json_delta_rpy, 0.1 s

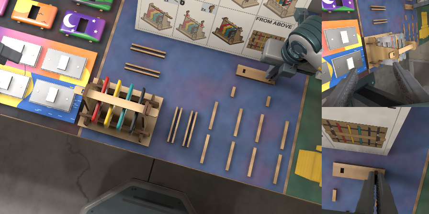R 641 -212 39, 0 0 -100, 0 -100 0, 5. L 452 406 210, -1 -72 -69, -1 -69 72, 70. Base. Camera 269 17 1001, 21 4 -98, 27 -96 2

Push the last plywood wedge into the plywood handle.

{"right": {"grip": 0.00}}
